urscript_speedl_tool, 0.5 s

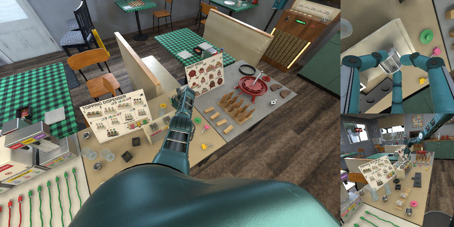R 77 750 554, 18 98 12, 87 -10 -48, 30, tips 0 -28 152, 13 7 147, -24 14 152. Base. Head -25 55. Camera 923, 0 82 57, 100 0 0

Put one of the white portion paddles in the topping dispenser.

speedl(in_tool([0.000, 0.000, 0.000, 0.00, 0.00, 0.00]), a=5)
rq_move(174)
set_thumb([0.000, -0.018, 0.001])
set_index([0.024, 0.015, 0.005])
set_middle([-0.019, 0.011, 0.002])
set_base([0.000, 0.000, 0.000])
set_head([0.00, 0.00])
